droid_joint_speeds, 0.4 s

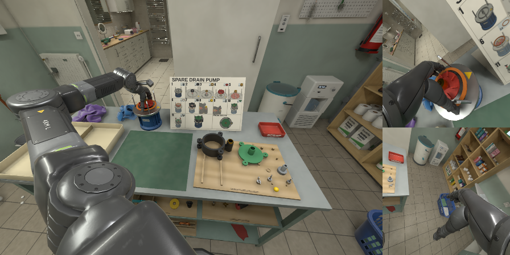R joints 6 125 29 106 116 -75 31, 375 -332 449, 0 0 -100, 100 0 0, 96, tips 15 -12 123, 21 106 124, 4 106 125, -13 107 122, -28 104 102. L joints 61 97 -66 75 81 -49 22, 365 737 144, 0 2 -100, -79 -62 -1, 96, tips 15 15 122, 21 -108 123, 4 -109 124, -12 -103 122, -28 -102 104. Torso joints 316. Base. Head 45 40. Camera 62 62 566, 53 54 -66, 71 -71 -2

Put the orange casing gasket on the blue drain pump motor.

[0.00, 0.00, 0.00, 0.00, 0.00, 0.00, 0.00, 0.00, 0.000, 0.000, 0.000, 0.000, 0.000, 0.000, 0.000, 0.000, 0.000, 0.000, 0.000, 0.000, 0.000, 0.000, 0.000, -0.03, 0.00, -0.04, 0.02, -0.02, 0.06, 0.04, 0.03, 0.000, 0.000, 0.000, 0.000, 0.000, 0.000, 0.000, 0.000, 0.000, 0.000, 0.000, 0.000, 0.000, 0.000, 0.000, 0.000, 0.000, 0.000, 0.000, 0.00, 0.00]
